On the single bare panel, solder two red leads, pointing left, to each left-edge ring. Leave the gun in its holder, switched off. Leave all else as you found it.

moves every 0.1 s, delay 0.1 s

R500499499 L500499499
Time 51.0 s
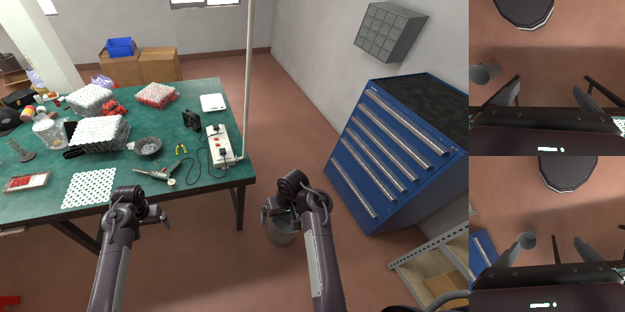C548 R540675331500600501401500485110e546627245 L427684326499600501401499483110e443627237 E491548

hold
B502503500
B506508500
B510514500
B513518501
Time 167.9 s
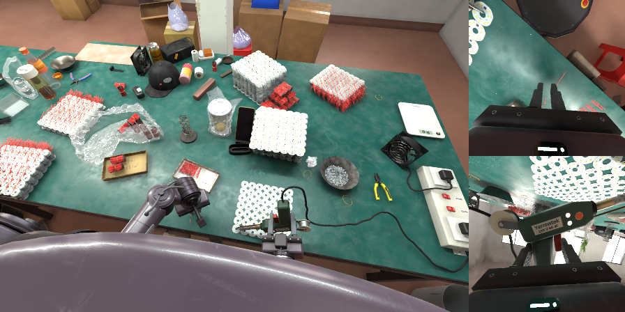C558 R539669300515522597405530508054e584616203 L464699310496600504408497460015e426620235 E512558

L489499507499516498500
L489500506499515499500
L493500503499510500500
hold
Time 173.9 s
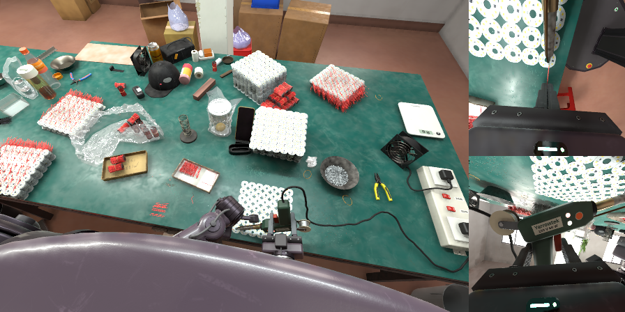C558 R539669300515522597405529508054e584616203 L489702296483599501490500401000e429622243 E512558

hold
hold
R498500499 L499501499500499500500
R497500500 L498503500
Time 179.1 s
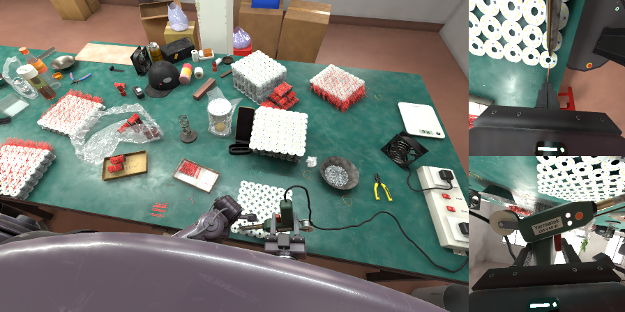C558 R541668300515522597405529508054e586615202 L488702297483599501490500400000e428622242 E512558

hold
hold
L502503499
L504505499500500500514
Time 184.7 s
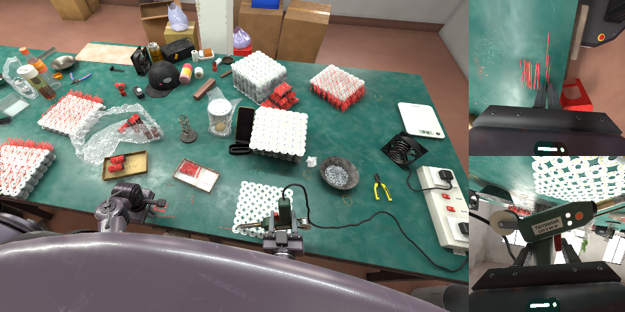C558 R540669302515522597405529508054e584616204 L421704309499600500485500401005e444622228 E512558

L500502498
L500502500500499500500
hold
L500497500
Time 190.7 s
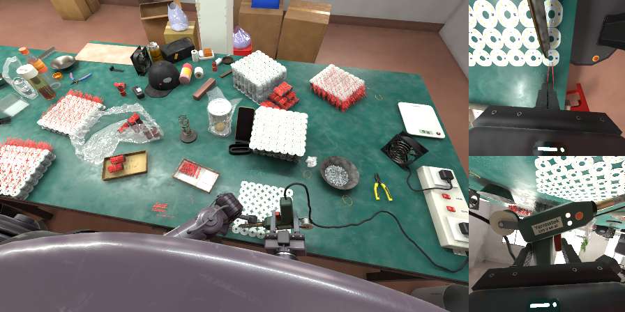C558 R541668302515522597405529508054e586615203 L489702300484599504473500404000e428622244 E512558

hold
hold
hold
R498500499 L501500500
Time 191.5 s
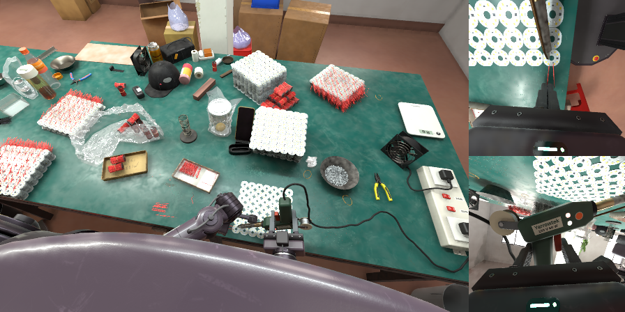C558 R540669302515522597405529508054e584616203 L489702300484599504473500404000e428622245 E512558

R499499499
hold
hold
R497499499 L500502499500499500500
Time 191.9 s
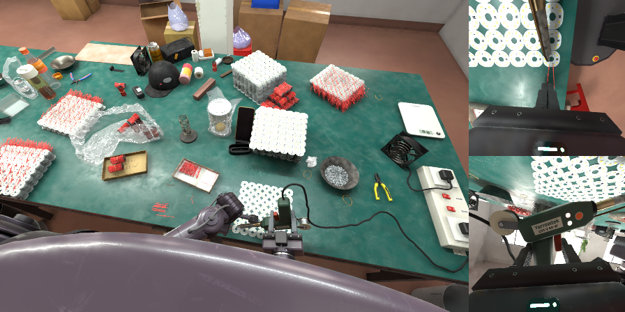C558 R540669302515522597405529508054e584616203 L490701300484599504473500404000e428622245 E512558

R495500499 L500505498
R495501499 L500505499
R496502499 L500503500
R498503500 L500501500
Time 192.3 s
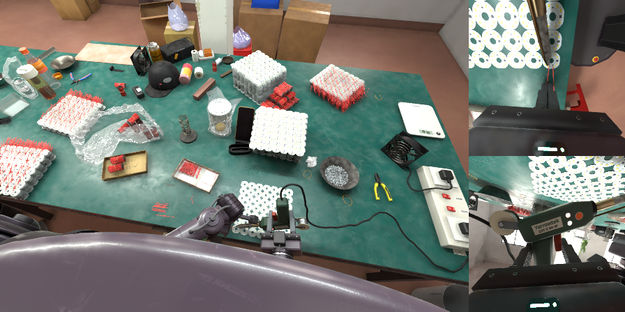C558 R538669302515522597405530508054e583617203 L490703300483599504474499403000e429622245 E512558

R500503500
hold
hold
hold
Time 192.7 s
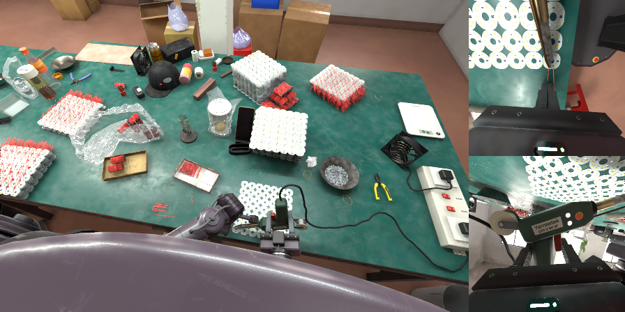C558 R538671302514522597404528507054e582617204 L490703300484599504474499403000e429622245 E512558

hold
hold
hold
hold
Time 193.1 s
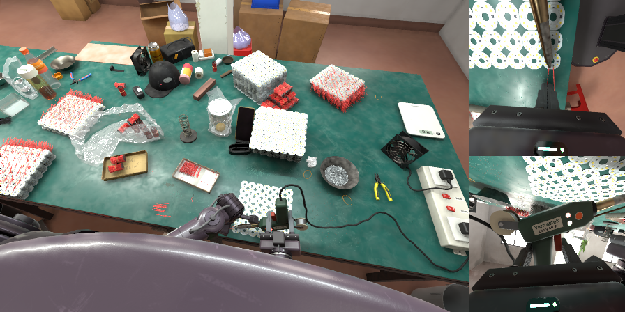C558 R538671302514522597404528507054e582617204 L490703300484599504474499403000e429622245 E512558

R500497499
R500495499
R501495499 L499500499
R501497499 L498499498
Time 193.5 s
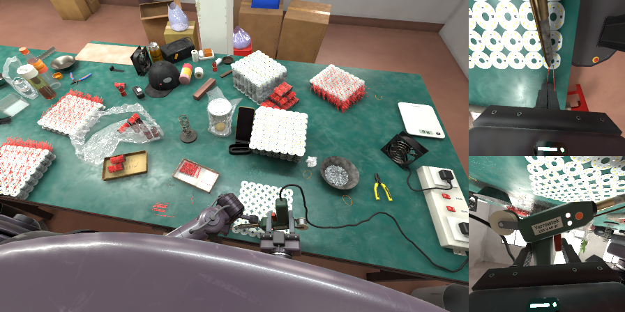C558 R538670302514522596405529508054e582617204 L490703300484599504474499403000e429623245 E512558

R501499499
R500501500 L499500498
R500502500
R500502499
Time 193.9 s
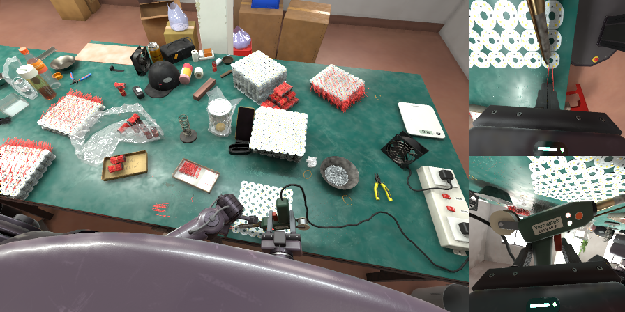C558 R539670302515522597405530508054e583617203 L490703299484599504474499403000e429622245 E512558

hold
hold
hold
hold
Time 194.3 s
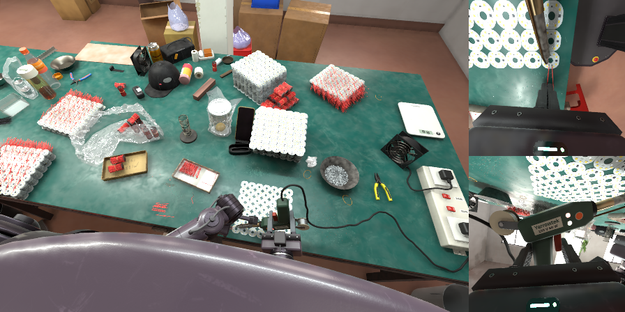C558 R539671302514522597405529508054e583617203 L490703299484599504474499403000e429622245 E512558

hold
R499497499
R499495500
R499495500 L500499500
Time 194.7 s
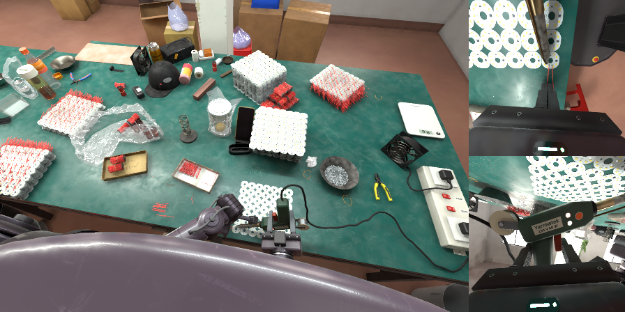C558 R539670302514522596405529508054e583617203 L490703299484599504474499403000e429622245 E512558

L501498501
R499500499
R499502498 L500500500
R499502498
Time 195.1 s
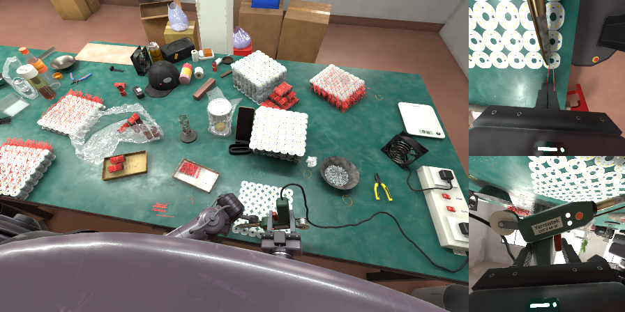C558 R539670302514522597405529508054e583617203 L490703300484599504474499403000e429622245 E512558

R499503499
R498502499500500499500
R498501499
hold
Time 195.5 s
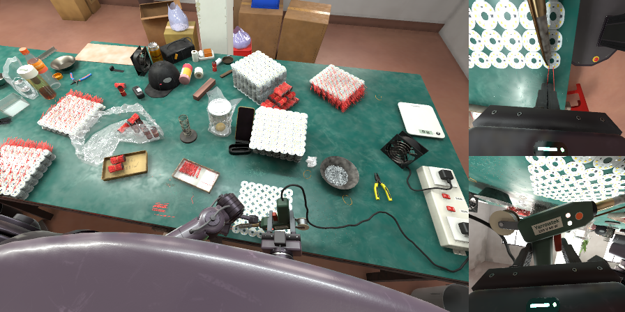C558 R539671303514522597404528508054e582617203 L490703300483598504474499403000e429622245 E512558

hold
hold
hold
L500500499
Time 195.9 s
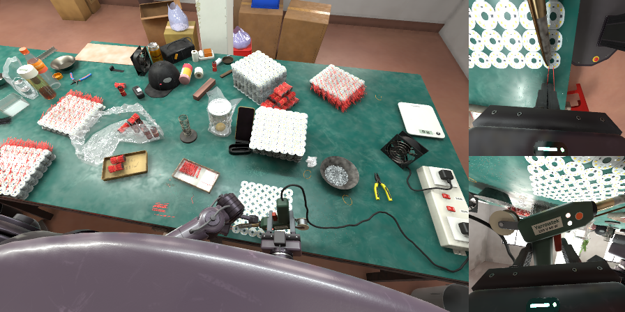C558 R539671303514522597404528508054e582617203 L490703300483599504474499403000e429622245 E512558

hold
R499500499
R500497499e502500504
R502494498
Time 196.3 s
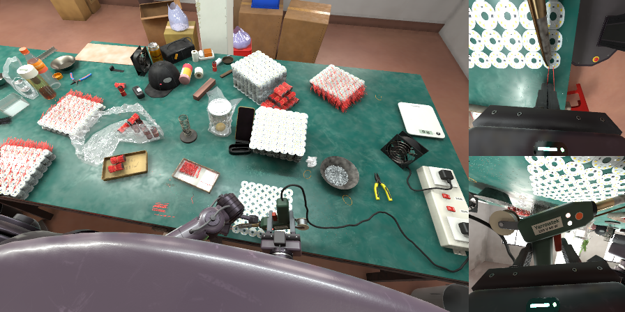C558 R539671303514522597404528508054e582617203 L490703300483599504474499403000e429622245 E512558

R506492498 L500501499
R507493498
hold
hold
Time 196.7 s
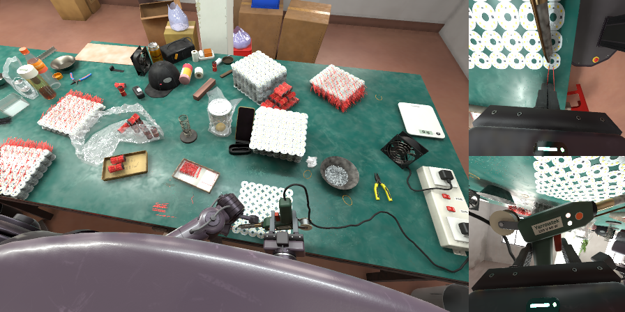C558 R541668302515522596405529508054e585616203 L490704300484599504474500403000e429622245 E512558

hold
L499498499
L499496499
L497496500
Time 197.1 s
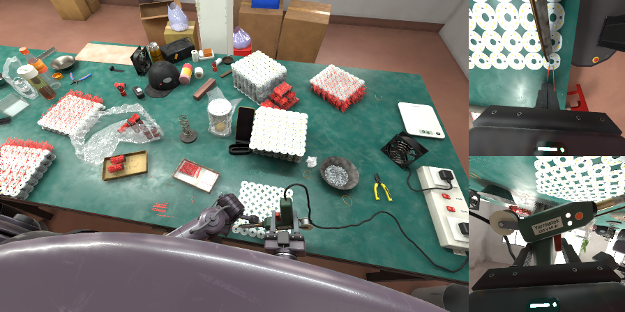C558 R541668302515522596405529508054e585616203 L490703300484599504474499403000e429622245 E512558

L496498500
L497499500
hold
hold
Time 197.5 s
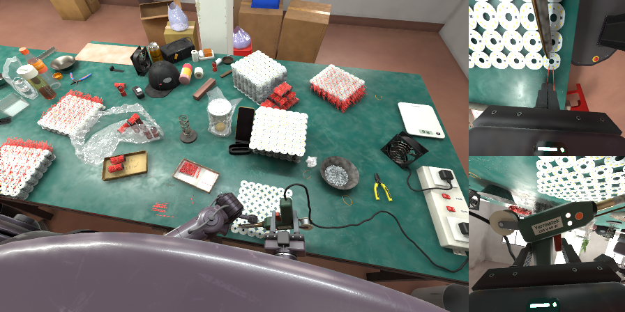C558 R541668302515522597405529508054e585616203 L489702300484599504474500403000e428622245 E512558

R500499499
L500501499
L502504498
L503505498501500500514
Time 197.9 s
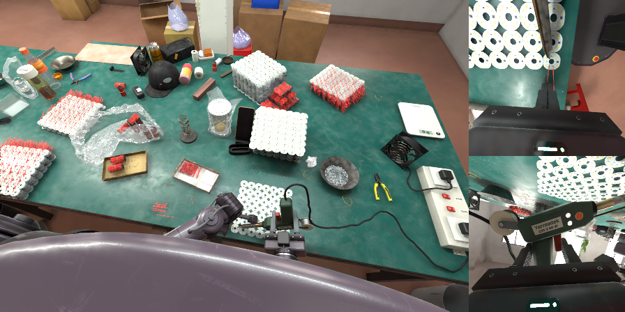C558 R541668302515522597405529508054e586616203 L489703300483599504474499403000e429622245 E512558

L502502499501500500507
hold
hold
hold
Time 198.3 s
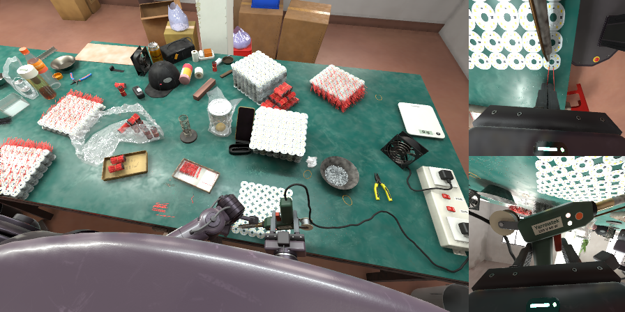C558 R541668302515522597405529508054e586616203 L490704300483598505474500403001e429622245 E512558

hold
hold
hold
R499499501 L499497500
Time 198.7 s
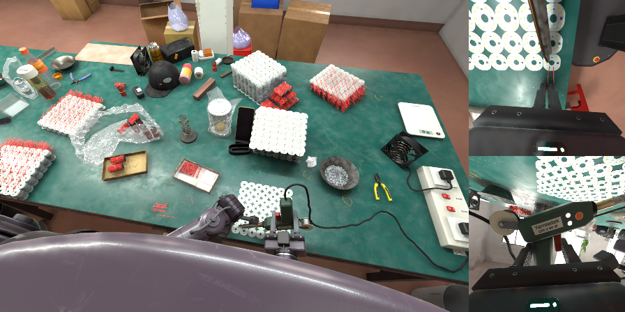C558 R541668302515522597405529508054e585616203 L490704300483598505474500403005e429622245 E512558

R500499504 L499493500
R500499507 L491490502
R499499508 L474489506
R498499508 L461492509499499499500
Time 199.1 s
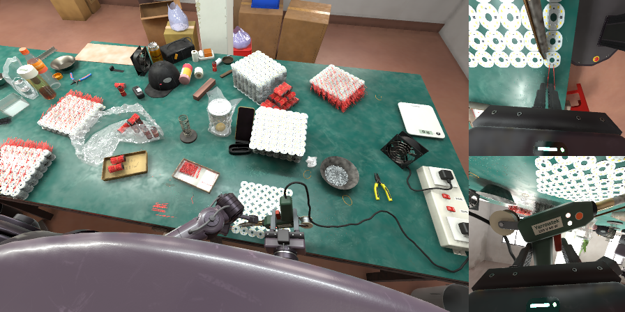C558 R541668304515522596405529508054e585616204 L488701300483598505474500403005e427622245 E512558

R498500508 L456496510499498498500
R498500506 L456498511500497497500
R499500503 L456498512500497497500
L457497512500496497500
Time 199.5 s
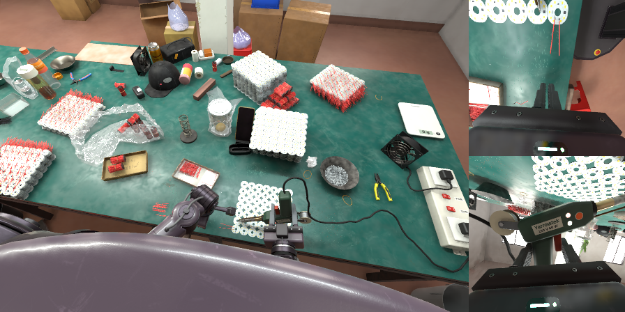C558 R541669308515522597405529508054e584617206 L470699305486599503476500403005e425620233 E512558

L457498512500496497500
L455500512499497497500
L452502514499497497500
L452502515500496497500
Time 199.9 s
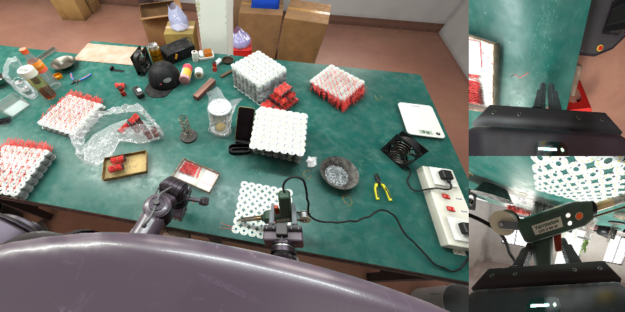C558 R541669308515522597405529508054e584617207 L450699311492600501482500402005e434620225 E512558

L452501512500496497500e516506514
L453500510499496497500e512506519
L455501511499496497500
L463504510500497498500
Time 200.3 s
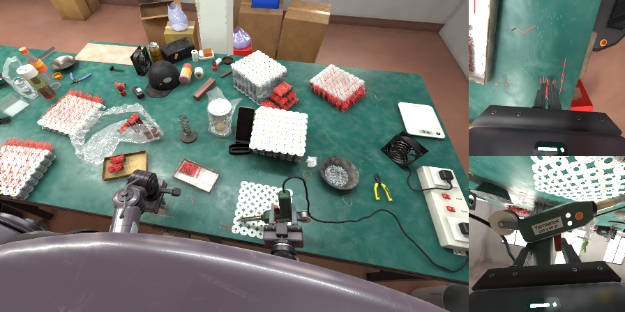C558 R541669308515522596405529508054e584617206 L429699317497600500487500401005e443623231 E512558

L475505507
L486505503
L494505501
L497504500
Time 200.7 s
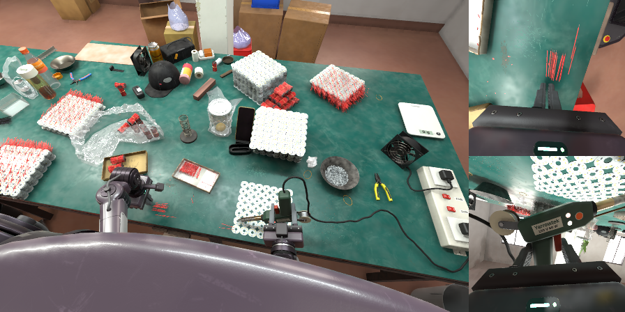C558 R541669308515522596405529508054e585617206 L418702320499600500490500401005e443624238 E512558

L499502499
hold
L501500498
hold
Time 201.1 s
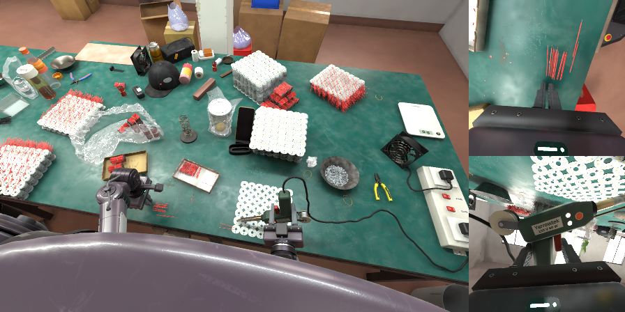C558 R541669308515522596405529508054e584617206 L417703320499600500490500401005e442624239 E512558

hold
hold
hold
hold
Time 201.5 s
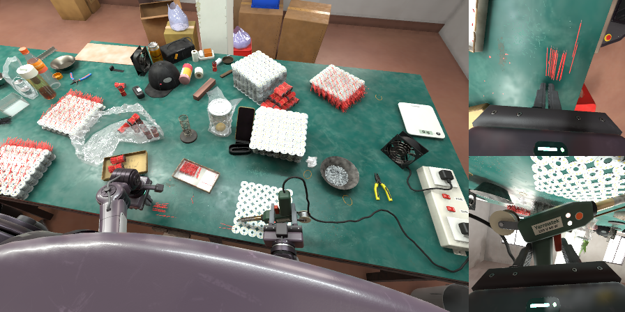C558 R541669308515522596405529508054e584617206 L417703320499600500490500401005e442624238 E512558

L501500499
L502501499
L503502499
L503502498
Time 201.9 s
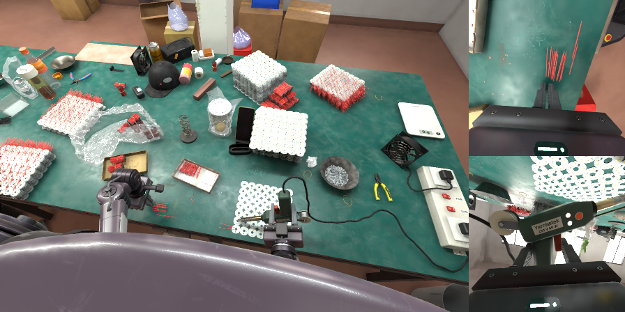C558 R541669308515522596405529508054e584617206 L417704320499600500490500401005e442624238 E512558

L504501498
L506501498
L509501498
L510501498
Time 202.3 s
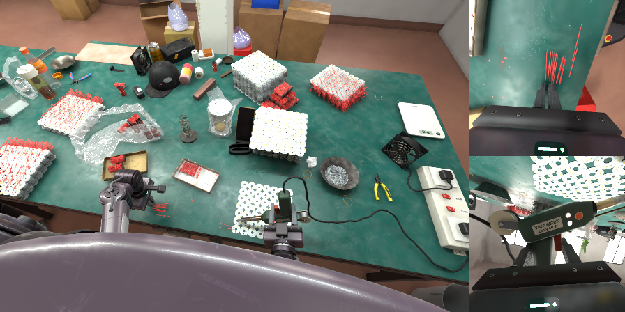C558 R541669308515522597405529508054e584617206 L419704320498600500490500400005e442624237 E512558

L511501498
L512501497
L512501497
L510502498
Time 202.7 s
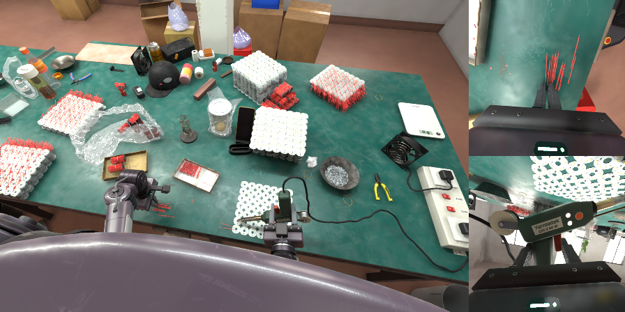C558 R541669308515522596405529508054e585617206 L423704320499600500490500400005e443624236 E512558

L506502498
hold
hold
L502502499
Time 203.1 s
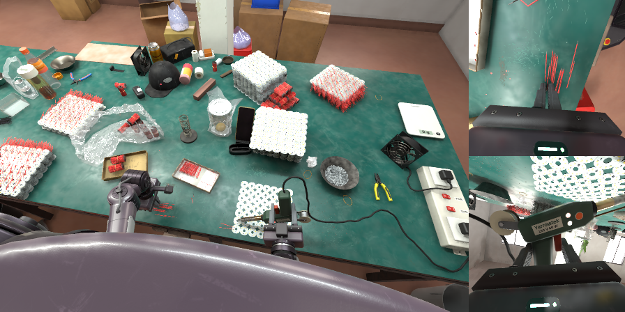C558 R541669308515522597405529508054e585617207 L425704319498600500490500401005e443623236 E512558

L501502499500500499495
hold
hold
hold
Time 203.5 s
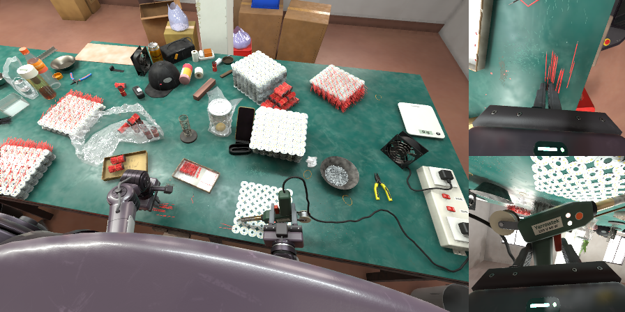C558 R541669308515522597405529508054e584617207 L424704319499600500490500401005e443624236 E512558

hold
hold
L500501500
L500497500
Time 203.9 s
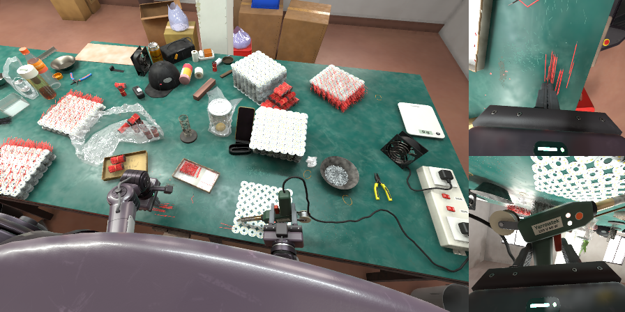C558 R541669308515522597405529508054e584617207 L424704319499600500490499401000e443624236 E512558

L502492499
L515488496
L531487492
L542490490500500502500
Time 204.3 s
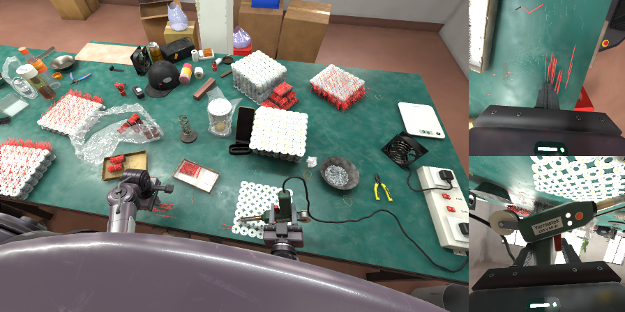C558 R541669308515522596405529508054e585617206 L428702318499600500490500401000e445623233 E512558

L548495489500500504500
L549498488501500504500
L547499489501500504500
L546499488500500504500
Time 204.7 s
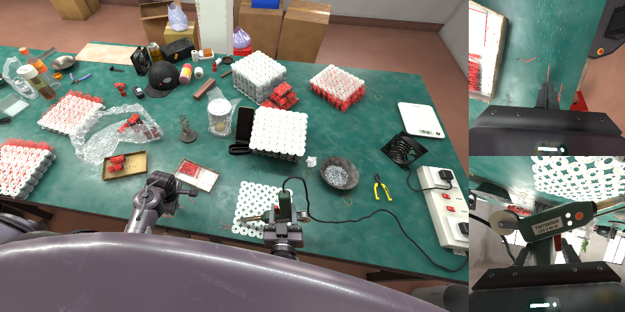C558 R541669308515522597405529508054e584617206 L448699314494600500490500401000e438621227 E512558

L547498487500500503500
L549497488501500503500
L550496487501500504500
L550497487500500504500
